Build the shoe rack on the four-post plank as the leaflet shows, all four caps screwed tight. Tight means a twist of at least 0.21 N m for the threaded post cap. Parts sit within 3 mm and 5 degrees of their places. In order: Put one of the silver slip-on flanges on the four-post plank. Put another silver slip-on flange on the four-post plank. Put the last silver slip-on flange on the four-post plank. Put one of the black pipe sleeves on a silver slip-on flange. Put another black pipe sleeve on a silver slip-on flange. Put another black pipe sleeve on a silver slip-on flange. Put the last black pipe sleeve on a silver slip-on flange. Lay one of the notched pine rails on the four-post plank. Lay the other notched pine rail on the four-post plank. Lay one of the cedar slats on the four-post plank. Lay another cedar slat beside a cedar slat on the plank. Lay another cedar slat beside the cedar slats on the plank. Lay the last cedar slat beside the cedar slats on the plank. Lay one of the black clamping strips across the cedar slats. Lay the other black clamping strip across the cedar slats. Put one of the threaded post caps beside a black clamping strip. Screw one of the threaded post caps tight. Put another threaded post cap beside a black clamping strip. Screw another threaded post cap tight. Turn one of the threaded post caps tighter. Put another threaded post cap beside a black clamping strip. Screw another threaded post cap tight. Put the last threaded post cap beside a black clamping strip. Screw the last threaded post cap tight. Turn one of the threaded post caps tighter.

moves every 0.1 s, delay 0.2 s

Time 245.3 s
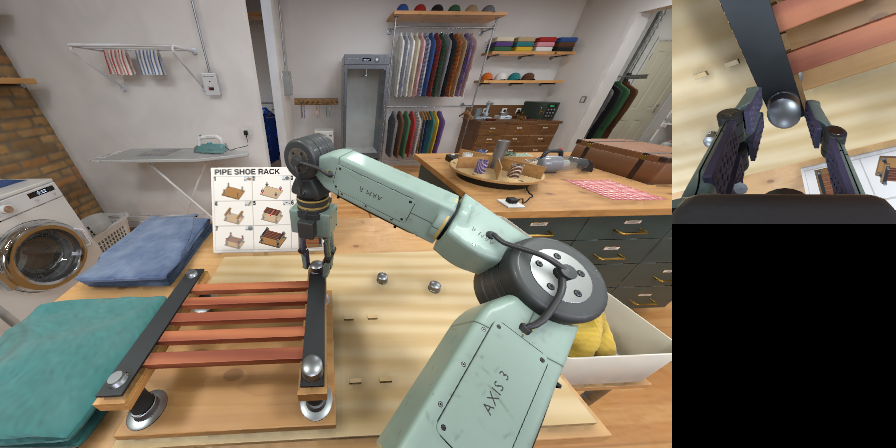C532 R485590347500600500402500519041e556555297

R500500500500441500500e500499499
R500500500500441500500e500498499
R501500500500443500500e500500500
R500500499500443500500e500499499
R500500500500441500500e500502501
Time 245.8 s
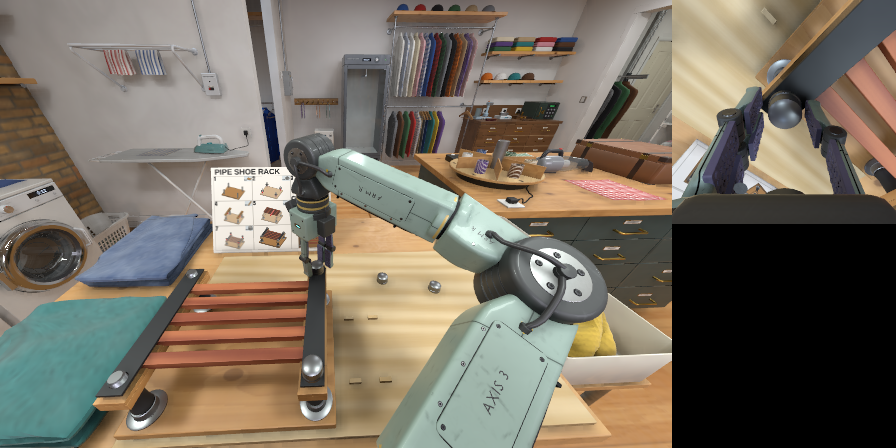C532 R485590347500600500438500421041e556554297

R500499500500443500500e500499500
R499500500500442500500e500503502
R500500500500442500500e500501501
R500500500500442500500e500502501
R500500500500442500500e500500500
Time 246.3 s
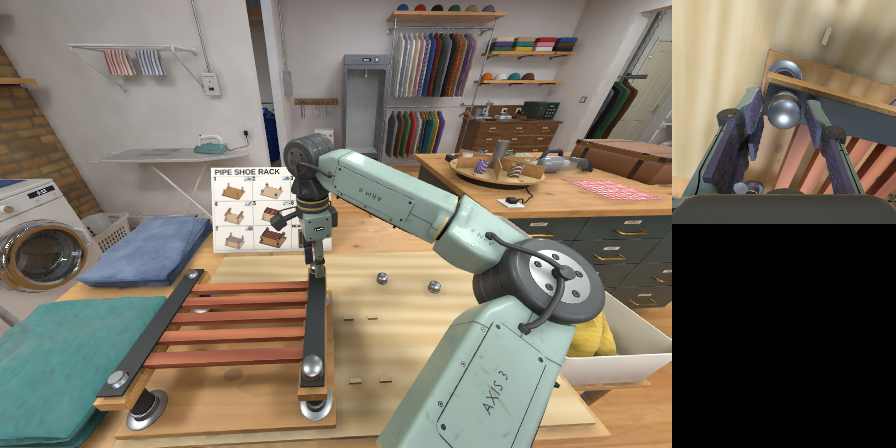C532 R485590347500600500541500409041e556555297

R500501500500443500500e500499499
R500500501500442500500e500501500
R500500500500441500500e500498499
R500500500500443500500e500503502
R500500499500446500500
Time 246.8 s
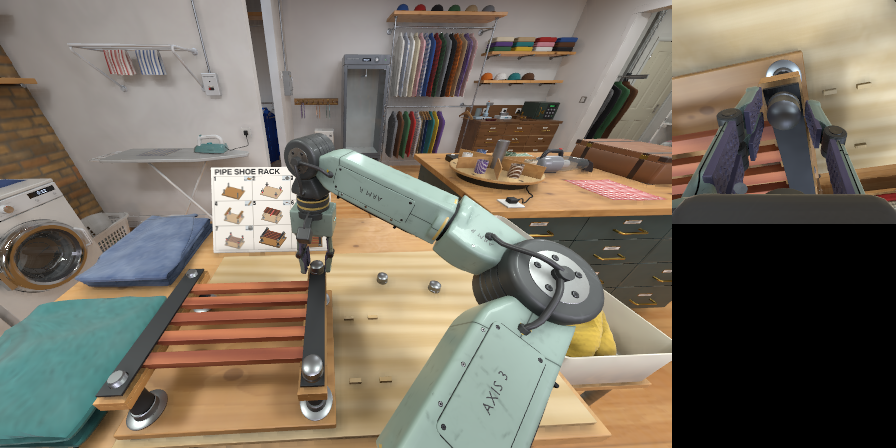C532 R485590347500600500600500495041e556555297

R500500500500465500500
hold
hold
hold
R500501500500500500460
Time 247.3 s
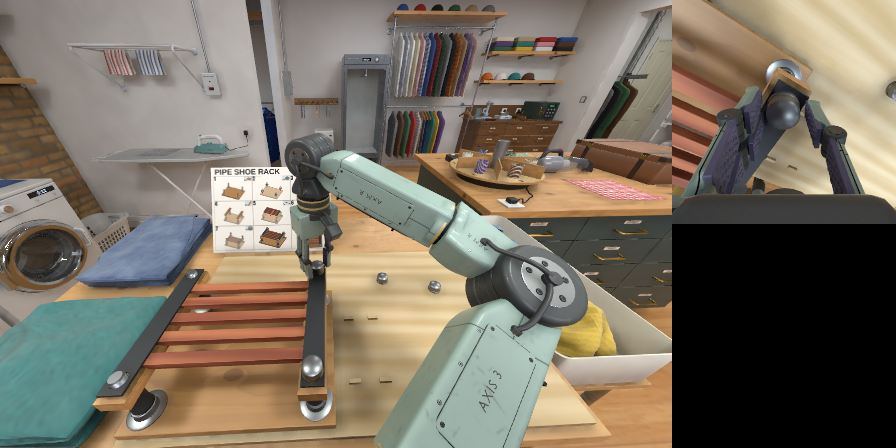C532 R485590347500600500584500555041e556559299

hold
hold
hold
hold
hold
hold
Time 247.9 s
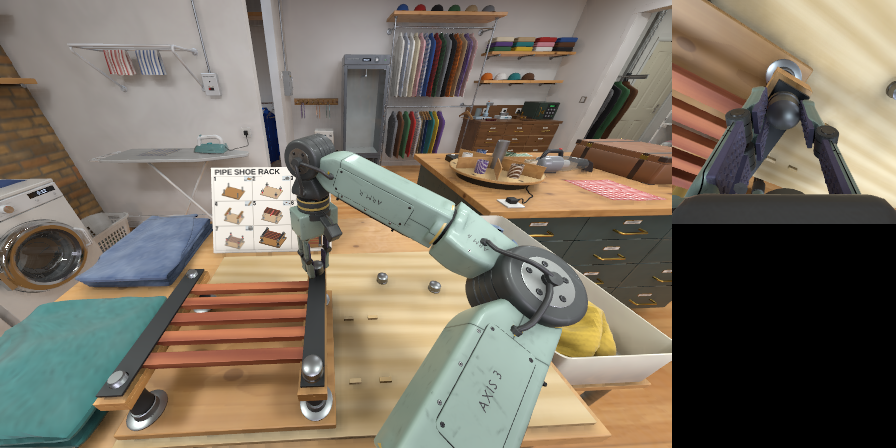C532 R485590347500600500584500554031e556559299

hold
R500500500500504500500
R500500500500524500500
R500500500500546500500e500480489
R500500500500556500500
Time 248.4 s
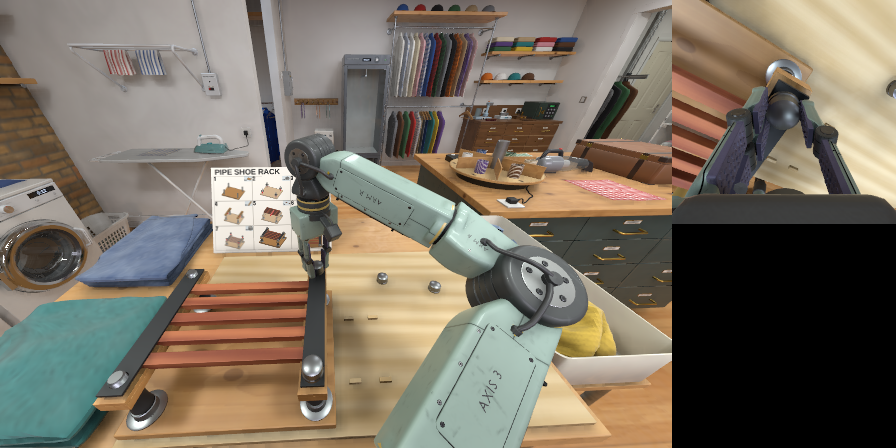C532 R485590347500600500585500552030e556559299

R500500500500557500500
R500500500500557500500
R500500500500557500500e498487493
R499500500500559500500e500499500
R499499500500557500500e499498500
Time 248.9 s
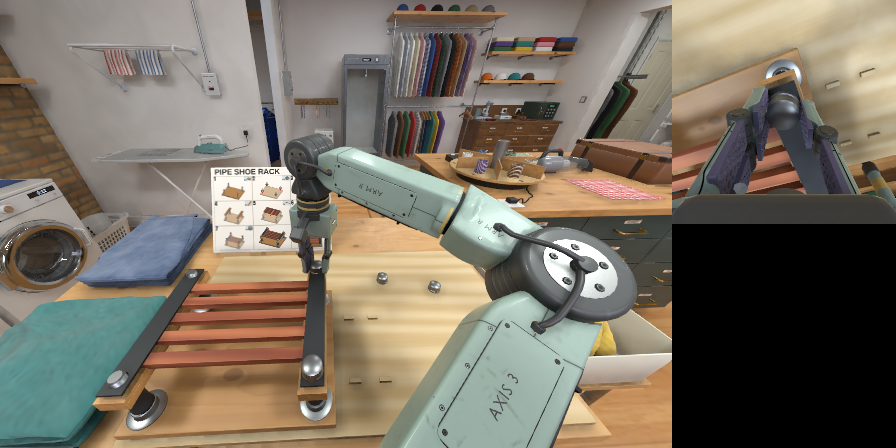C532 R485590347500600500591500459030e555548293

R499500500500557500500e499499500
R499500500500557500500e499498499
R499499500500558500500e499498500
R499499500500558500500e501503502
R499500500500558500500e500499500
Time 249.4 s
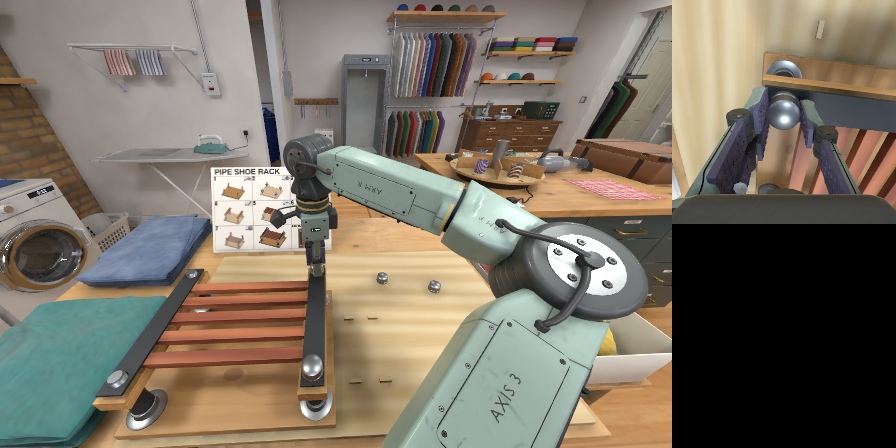C532 R485590346500600500506500400030e555546292

R499500501500557500500e499498500
R499500501500558500500e500503502
R499499501500558500500e500500500
R499499501501558500500e500500500
R499499501501557500500e501502501
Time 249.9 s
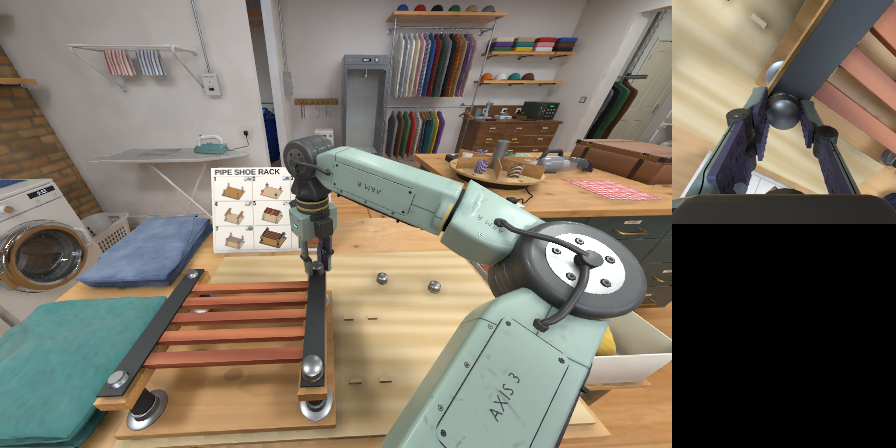C532 R485590347500600499414500448030e555547293

R500499501500557500500e499498499
R500499501500558500500e500500500
R500499501500557500500e500502501
R500499500500557500500e500499499
R500499500500558500500e500499500
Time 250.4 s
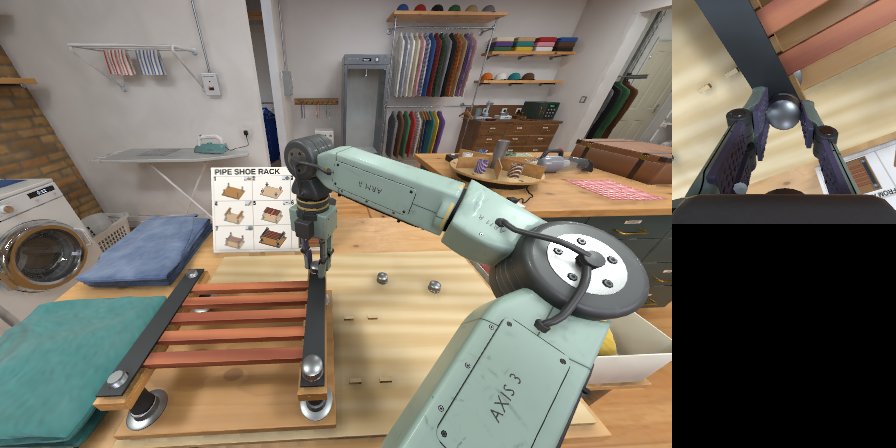C532 R485590347500600499415500552030e555547292

R500500500500558499500e500495497
R501500500500558499500e499495498
R501499500500553500500e499495496
R501499500500533500500
hold
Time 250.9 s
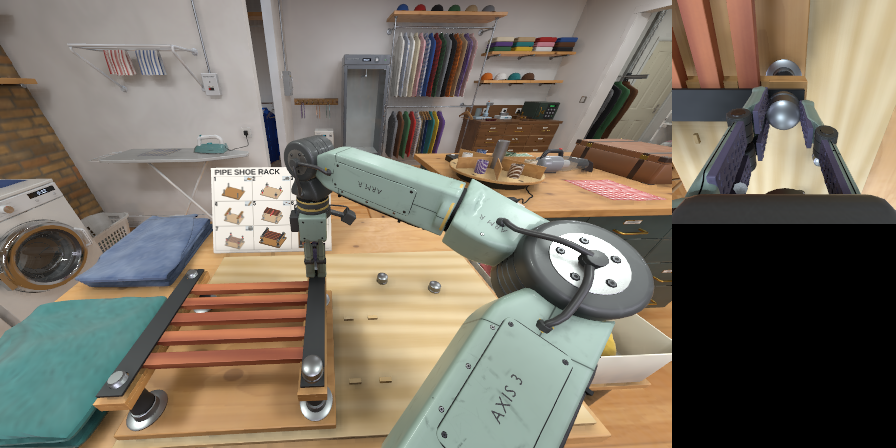C532 R485590347500600500507500600030e555546292

hold
hold
R500499499500500500515
R500499500500500500511
hold
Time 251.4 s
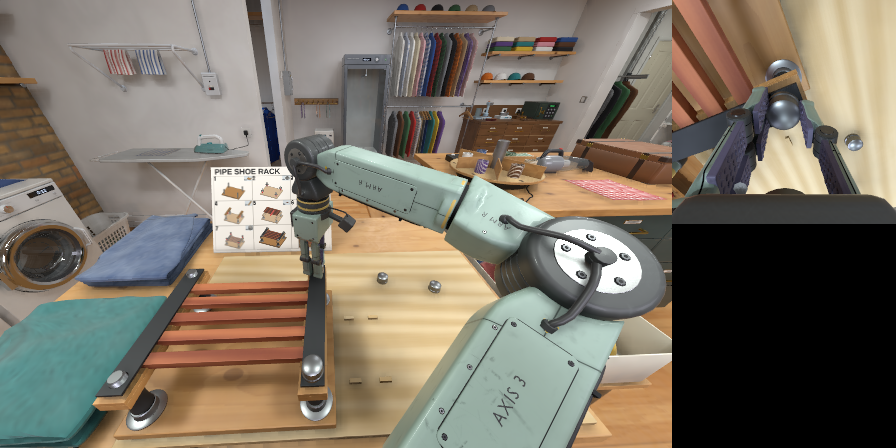C532 R485590347500600500536500593030e555544290

hold
hold
hold
R500500499500487500500
R500500500500464500500
R500500500500448500500e504525514
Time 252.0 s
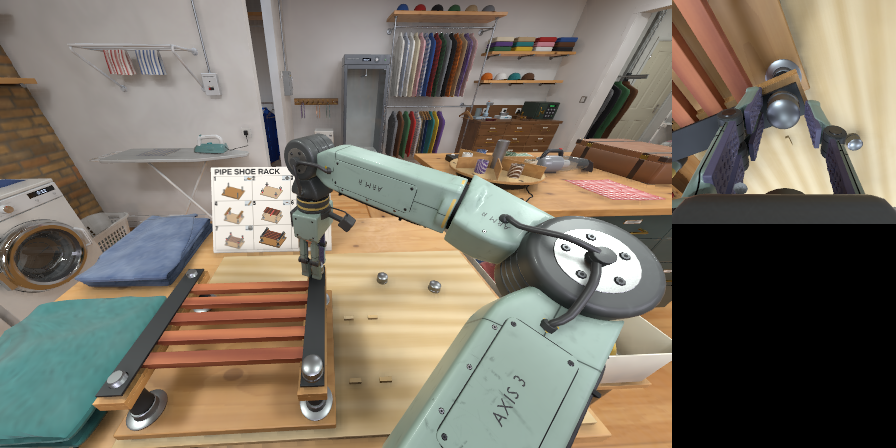C532 R485590347500600500536500593041e555544291

R500501500500443500500
R500501500500442500500
R500500500500443499500e500508505
R500500500500442499500e499498500
R500500500500442500500e500499500
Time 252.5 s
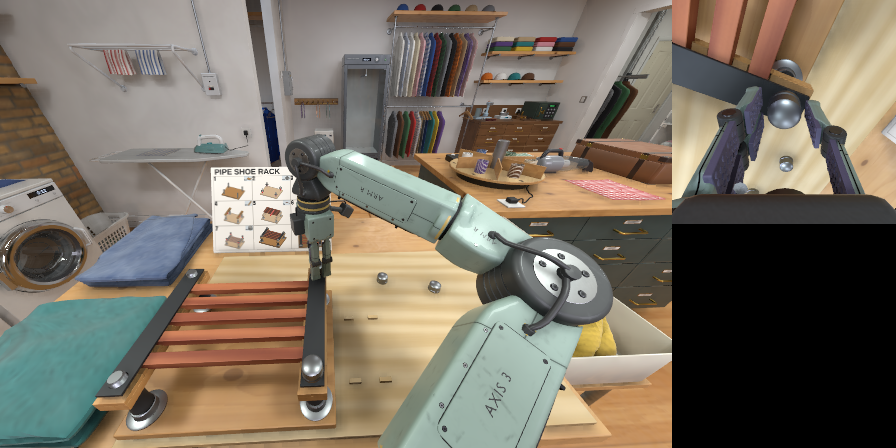C532 R485590347499600500449500586041e556555297

R500500500500443500500e500498499
R500500500500442500500e500501501
R500500500500443500500e500500500
R500500500500441500500e500500500
R500500500500443500500e500500500
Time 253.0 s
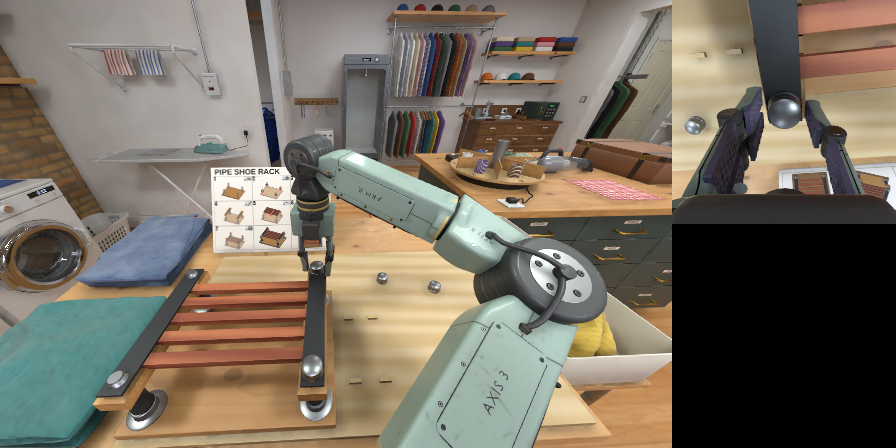C532 R485590347500600500400500496041e556555297

R500500500500442500500e500498499
R500500500500443500500e500501500
R500500500500441500500e500498499
R500500501500443500500e500500500
R500499500500443500500e500500500
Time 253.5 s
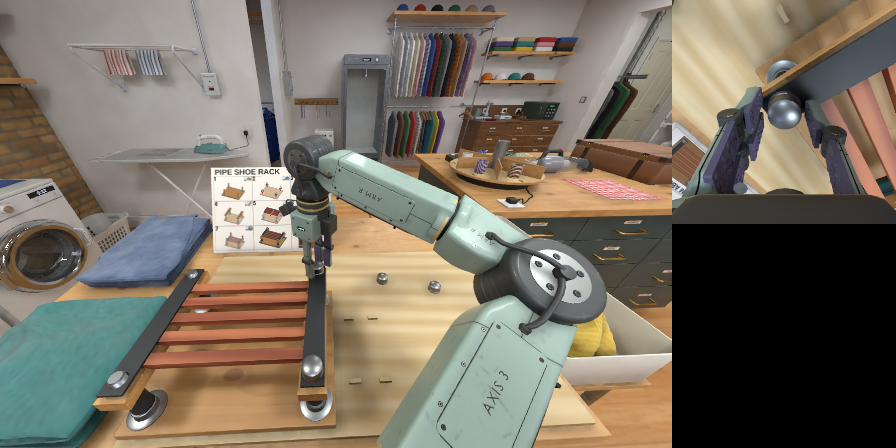C532 R485590347500600500459500409041e556555297

R500500500500442500500e500499499
R500500500500442500500e500500500
R500501500500443500500e499502502
R499500500500442500500e500505503
R500500500500442500500e500500500
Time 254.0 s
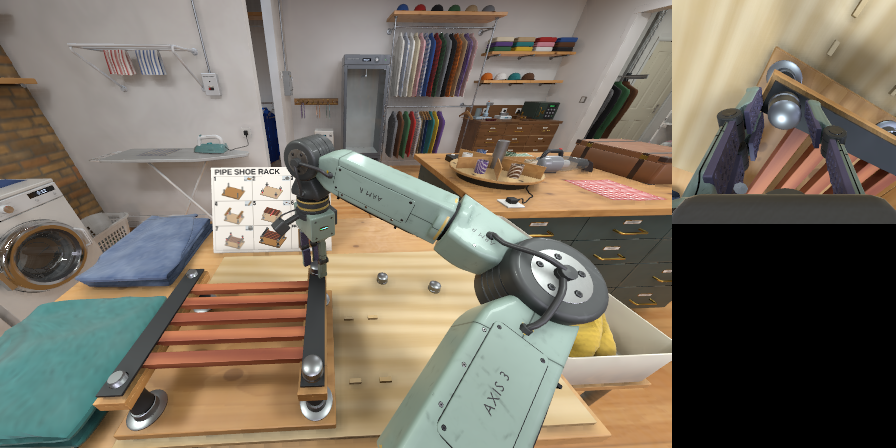C532 R485590347500600500561500421041e556555297

R500500500500443500500e500500500
R500500500500443500500e500498499
R500500500500443500500
R501500500500455500500e500510505
R500501500500478500500
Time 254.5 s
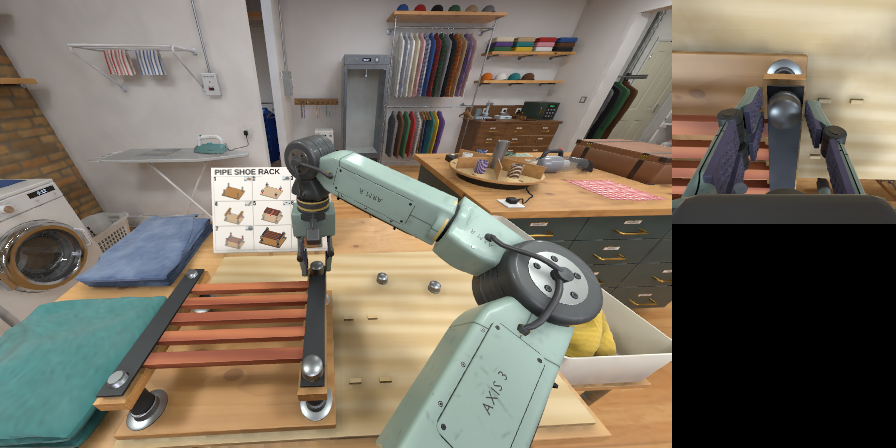C532 R485590347499600500599501517041e556555297

hold
hold
hold
R500500500500501500460
hold
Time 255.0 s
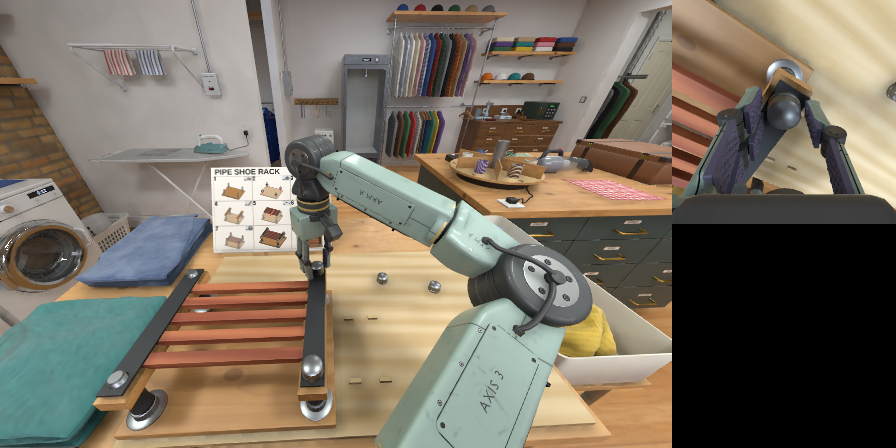C532 R485590347500600500583500556041e556558299

hold
hold
hold
hold
hold
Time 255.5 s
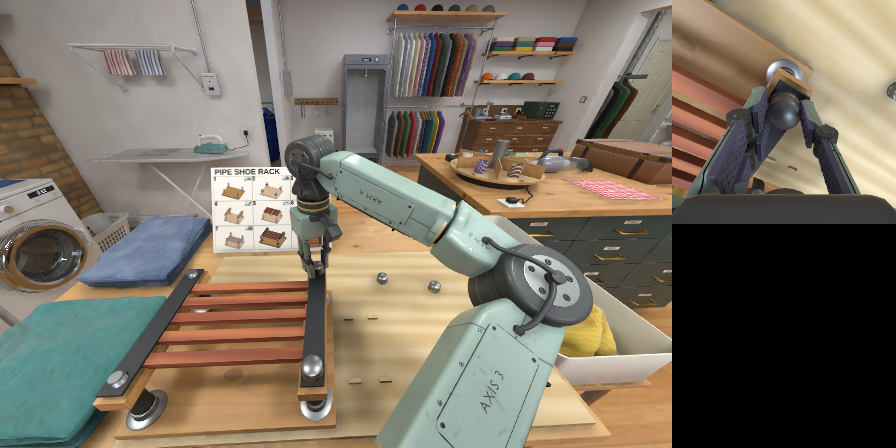C532 R485590347500600500584500555030e556558298

hold
R500500500500512500500
R500500500500534500500
R500500500500548500500
R500500500500553500500
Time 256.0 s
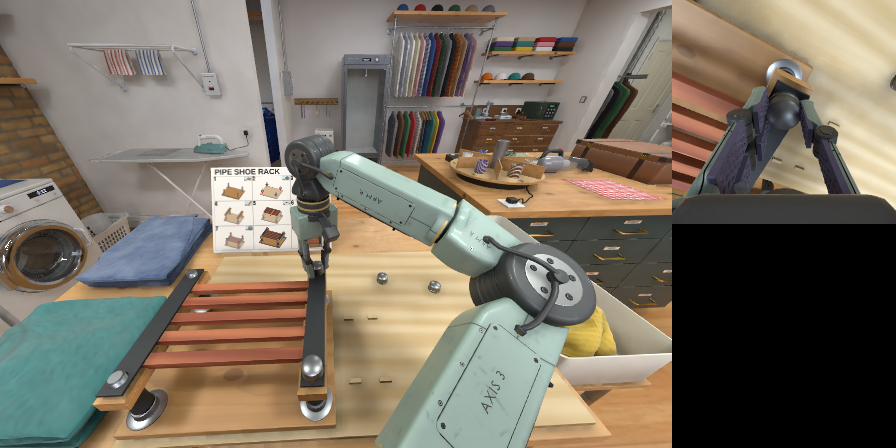C532 R485590347500600500590500543029e556557298

R500500500500555500500e497474486
R500499500500554500500e498484492
R500499500500555500500e498493497
R500499500500554500500e499500501
R500499500500554500500e498496499
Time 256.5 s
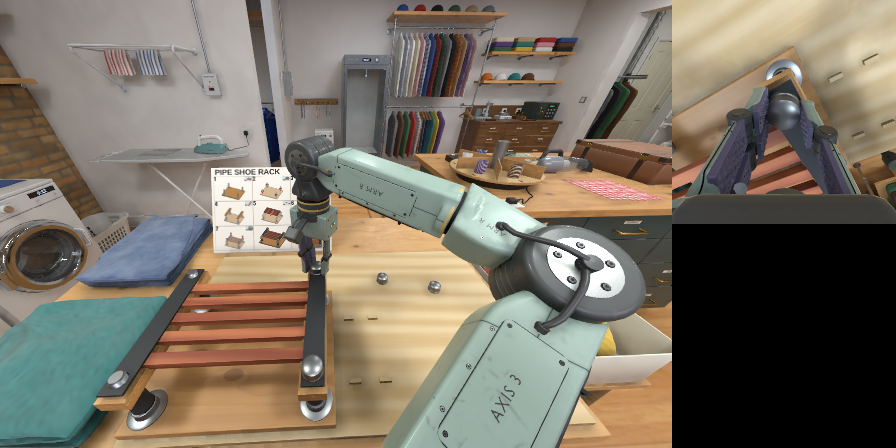C532 R485590347500600500584500446029e556548292

R499499500500555500500e498497500
R499499500500554500500e498498501
R499499500500554500500e499498500
R499499500500551500500e499501502
R499499500500546500500e499500501
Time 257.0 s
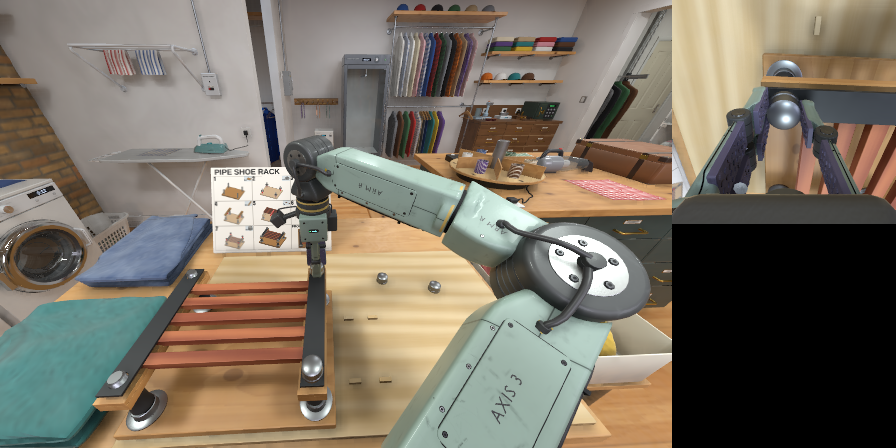C532 R485590347500600500498500400029e555546292

R499499500500544500500e499501502
R499499500500543500500e499499501
R499499500500543500500e500502502
R499499500500543500500e499500501
R499499500500543500500e498495498
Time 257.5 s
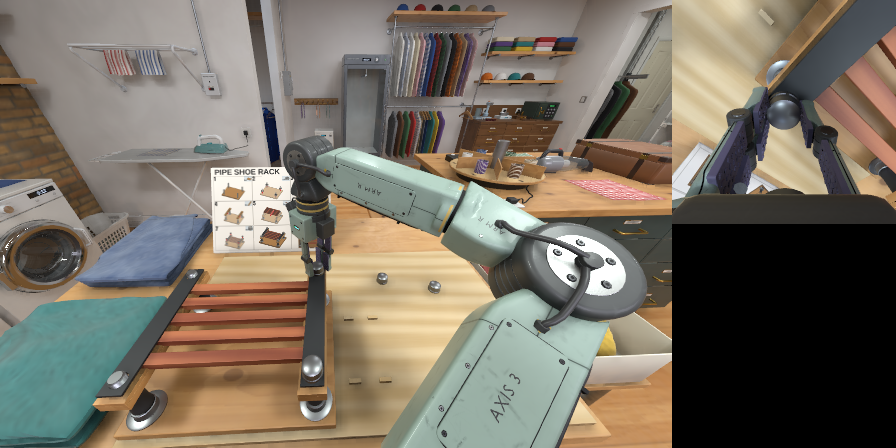C532 R485591347500600500423500436029e555547292

R499499500500544500500e499498500
R499499500500544500500e500500500
R499499500500544501500e500501501
R500499501500544500500e500500500
R500500500500544500500e500501501
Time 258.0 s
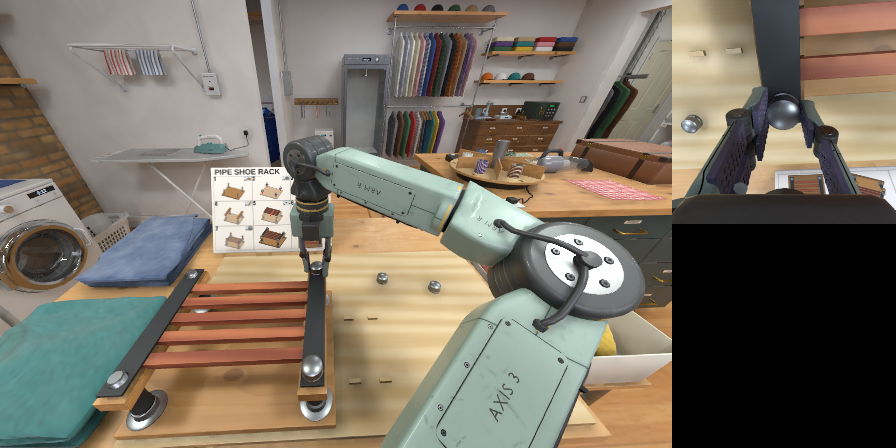C532 R485590347500600500401500511030e555547293

R500500500500544500500e499496497
R499500499500543500500e500500499
R499500499500544500500e501500499
R500500500500544500500e501502501
R500500500500543500500e500498499
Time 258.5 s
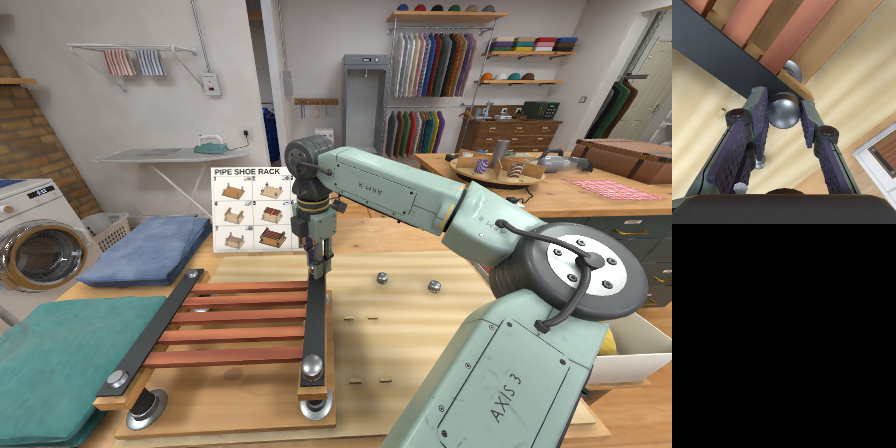C532 R485590347500600500440500580030e555547292

R499500500500544500500e498491495
R498500500500543500500e499496498
R499500500500544501500e500499499
R500500500500534501500e501500499
R500500500500517500500
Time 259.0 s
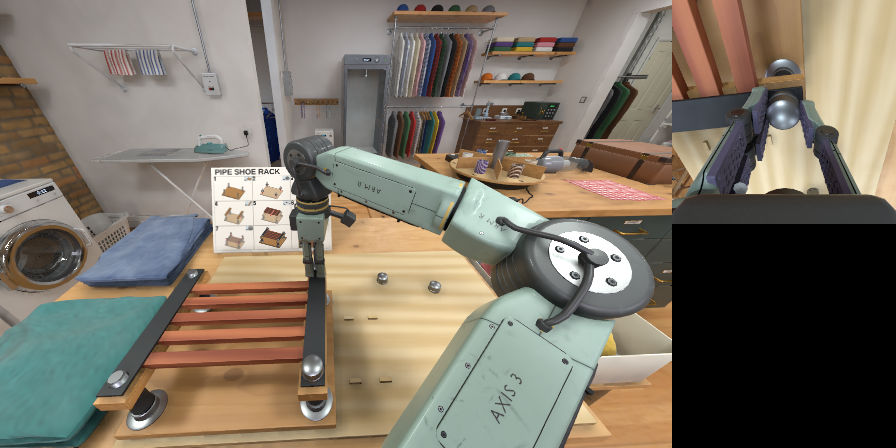C532 R485590347500600500515500599030e555545292

hold
hold
R499500500500500501519
hold
hold
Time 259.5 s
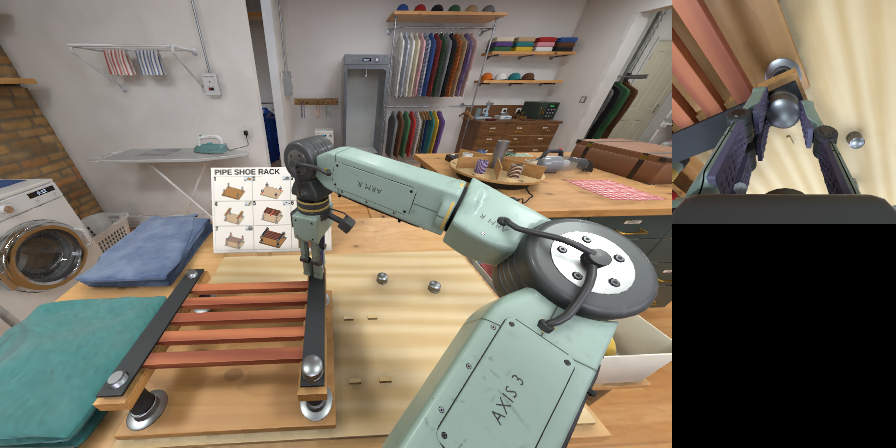C532 R485590347500600500537500593030e555545291

hold
hold
hold
R500498500
R500490500500498500500
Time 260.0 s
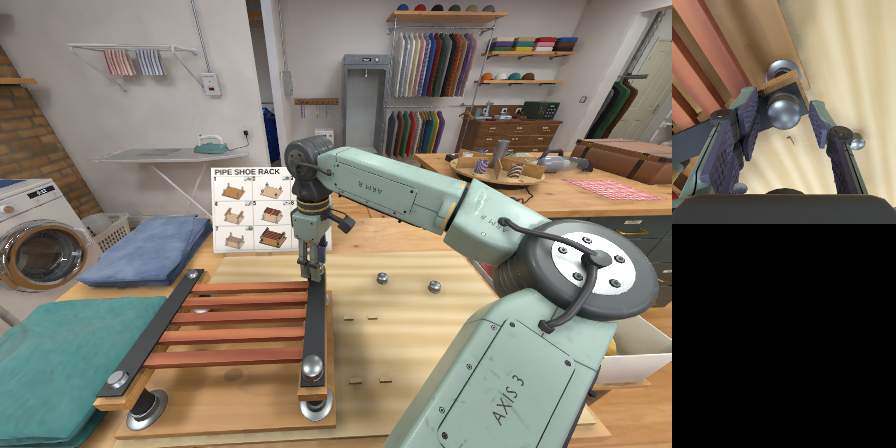C532 R485590347500600500537500593049e555545291

R500481498500492500500
R501480492500477500500
R502485486500463500500e505513504
R501491484500455500500e506519507
R500495483500453499500e505519507
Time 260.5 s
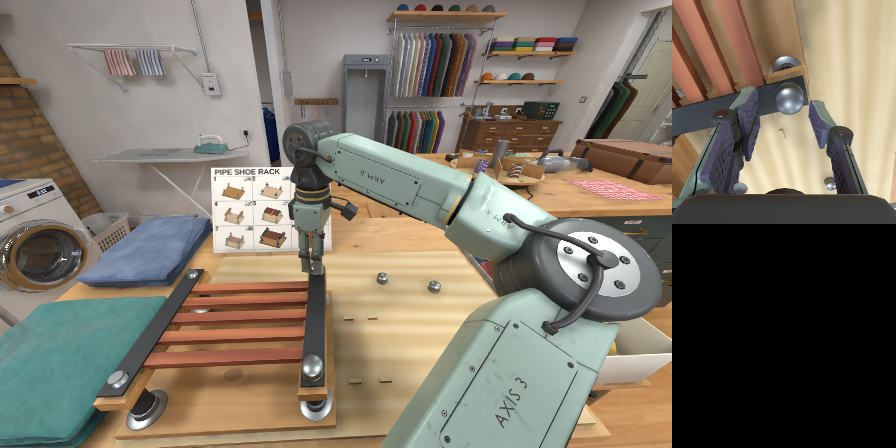C532 R486583344499600500514500599049e555544291

R501497482500453499500e505508499
R501498482500452500500e506502494
R501499483499453500500e505498492
R501500483499452500500e505499492
R501500483500452500500e505500492
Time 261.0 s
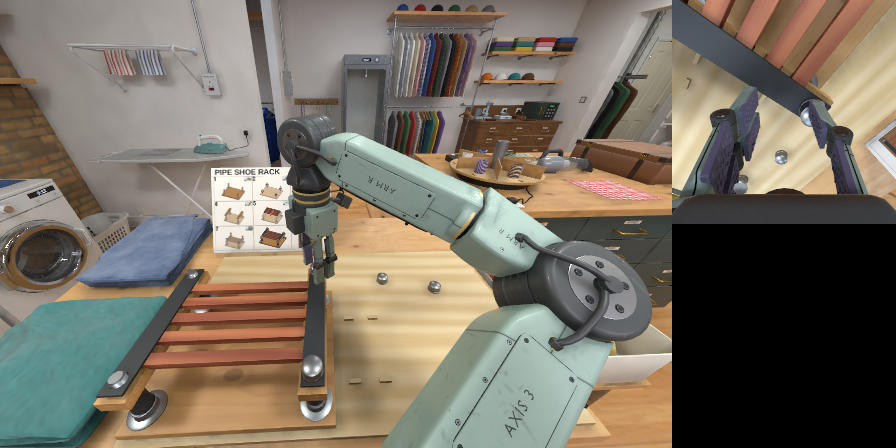C532 R486581335500600500432499573049e558551291

R500499483500452500500e505500492
R500500483500453500500e504500493
R500500483500453500500e505502494
R501500482499452500500e505500493
R501500483499453500500e504497491
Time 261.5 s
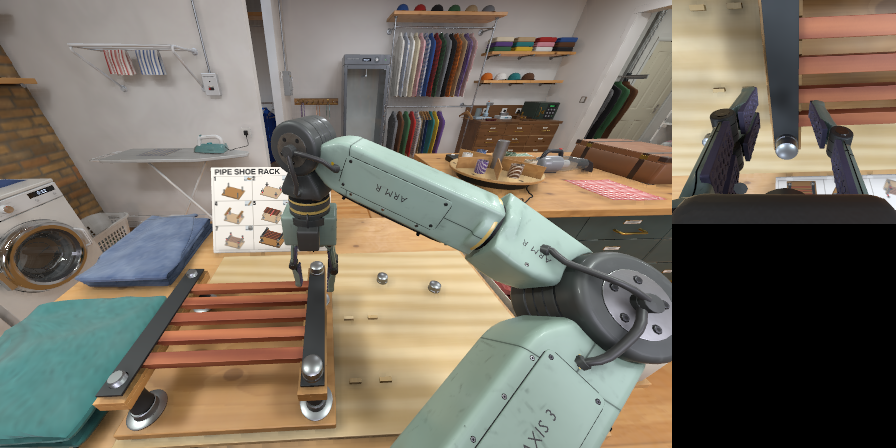C532 R486581325500600501400500491049e561551287

R500500483500453500500e504497490
R500500483500452500500e504501493
R501500483500453500500e504503495
R501501483500452500500e504502493
R501500483500452500500e503501493
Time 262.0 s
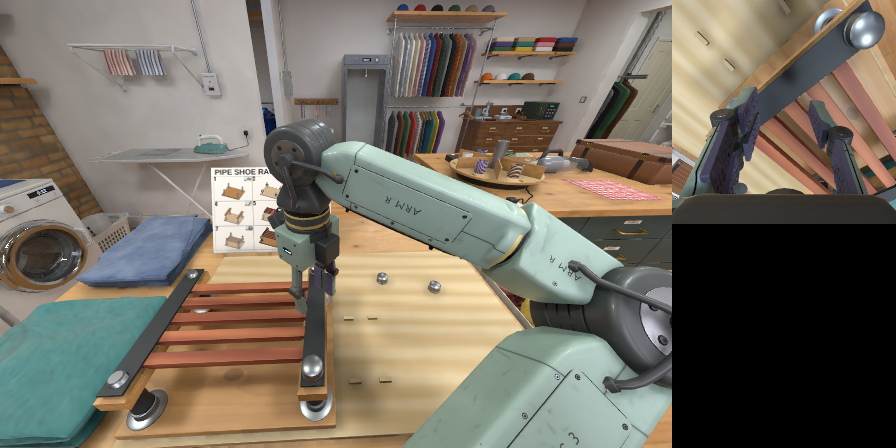C532 R486581316500600500445500417049e564551283

R501500483499451500500e503498491
R501500483499452500500e504500493
R501501483500453500500e503500493
R500500484500452500500e503501494
R500500484499453500500e502500494
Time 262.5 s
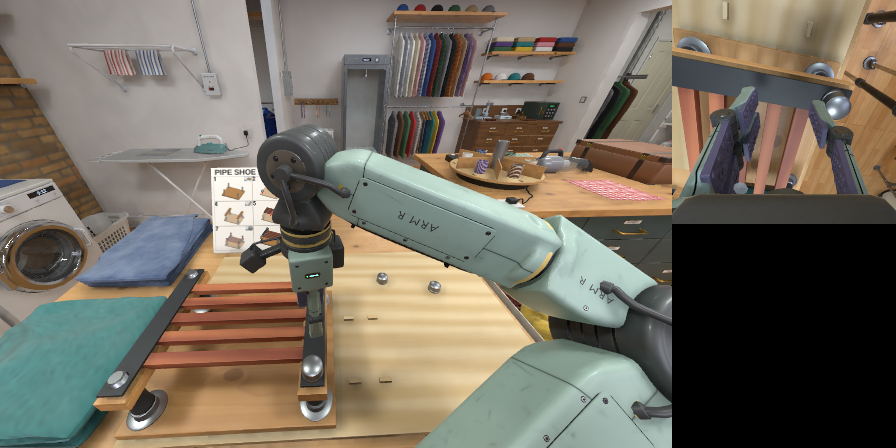C532 R487581306500600500532500405049e566552278

R501501484500452500500e503501493
R501503483500452500500e504504495
R501504483500452500500e504504494
R501506484499455499500e505501491
R501510486499461499500e504502492
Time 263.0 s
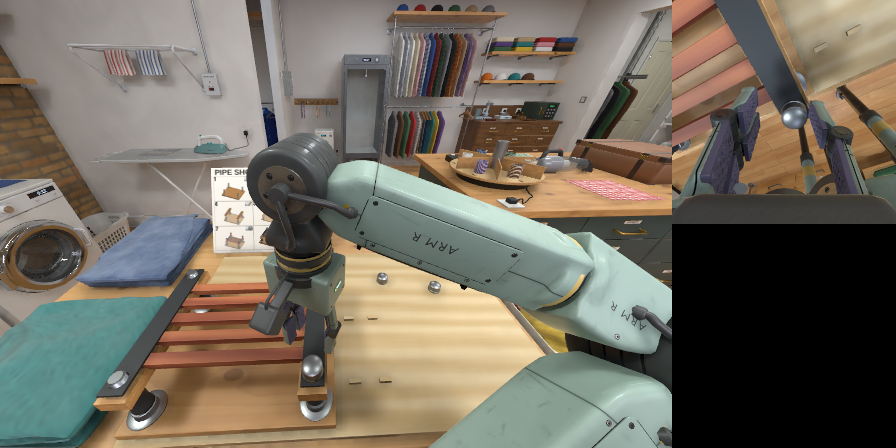C532 R487582297500600501594501466049e569553275

R500514489500469500500e505503491
R500516494500482500500e504504493
R500515498e503505497
R500509500e502504500
Re501501500
